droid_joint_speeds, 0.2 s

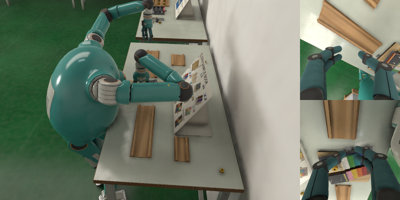R joints 99 40 -60 137 94 -99 -45, 271 -41 937, 0 1 -100, -96 29 0, 21, tips 0 -20 146, 12 19 147, -12 18 147. L joints 80 89 -35 102 -79 109 -46, 450 380 1042, 0 0 -100, 13 -99 0, 40, tips 0 29 145, 12 -28 146, -12 -28 146. Torso joints 430. Base. Camera -58 -1113 1813, 26 72 -64, 94 -33 1

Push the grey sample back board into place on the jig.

[-0.03, 0.03, 0.02, 0.06, 0.00, -0.01, -0.57, 0.83, 0.000, 0.000, 0.000, 0.000, 0.000, 0.000, 0.000, 0.000, 0.000, 0.00, 0.00, 0.00, 0.00, 0.00, 0.00, 0.00, 0.69, 0.000, 0.000, 0.000, 0.000, 0.000, 0.000, 0.000, 0.000, 0.000, 0.000, 0.000, 0.000, 0.00]
